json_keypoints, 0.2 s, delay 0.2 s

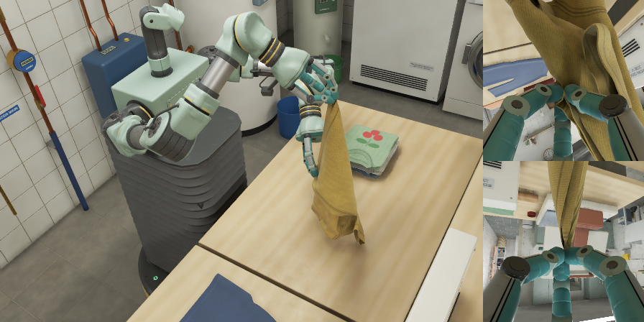R 622 -65 1284, 73 27 -63, 0 92 39, 0, tips 0 -6 147, 6 5 146, -7 1 147. L 577 -35 1012, 48 -67 -56, 81 58 0, 3, tips 0 9 148, 8 -5 148, -8 -6 149. Base. Camera 1013 -897 1900, -47 59 -65, 83 56 -9
{"right": {"points": [534.1, -96.9, 1359.3, 622.2, -74.2, 1280.4, 622.1, -55.8, 1288.2], "thumb": [0.0, -6.1, 147.3], "index": [6.5, 4.9, 146.1], "middle": [-6.9, 1.1, 147.2]}, "left": {"points": [519.0, 45.9, 1078.5, 586.5, -28.2, 1011.6, 567.9, -41.6, 1011.6], "thumb": [0.0, 8.9, 148.2], "index": [7.9, -4.7, 148.5], "middle": [-8.4, -6.0, 148.8]}, "base": [0.0, 0.0, 0.000]}

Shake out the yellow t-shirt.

{"right": {"points": [534.1, -96.8, 1359.4, 622.2, -90.1, 1273.8, 622.1, -39.8, 1295.1], "thumb": [0.0, 20.6, 128.8], "index": [-22.7, -13.0, 120.6], "middle": [25.3, -14.7, 118.6]}, "left": {"points": [514.0, 49.7, 1082.2, 581.2, -24.4, 1015.2, 565.1, -36.3, 1015.2], "thumb": [0.0, -3.9, 142.3], "index": [-5.2, 3.0, 139.9], "middle": [6.7, 4.4, 139.7]}, "base": [0.0, -0.1, 0.000]}
